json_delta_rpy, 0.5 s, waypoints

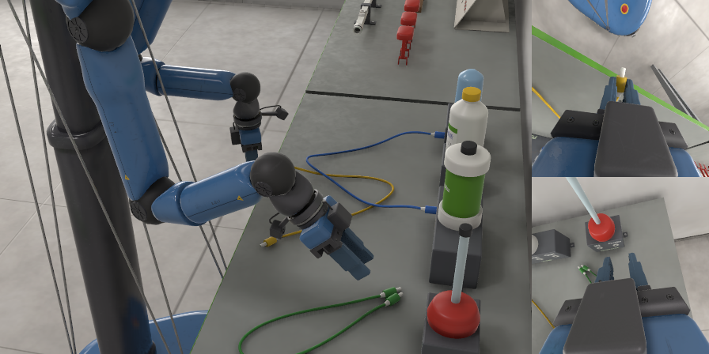R 557 -337 1056, 68 -1 -73, -1 -100 0, 30. L 212 209 863, 4 1 -100, -38 93 0, 16. Base. Camera 663 -1331 1909, -22 80 -56, 97 24 -3

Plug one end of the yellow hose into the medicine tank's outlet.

{"right": {"position": {"x": 0.5, "y": -0.1, "z": -0.3}}, "left": {"position": {"x": 80.8, "y": 17.9, "z": 4.7}, "rotation": {"roll": -1.2, "pitch": 3.4, "yaw": 32.7}, "grip": 0.00}, "base": {"forward": 0.0, "left": -0.2, "turn_left": 0.0}}
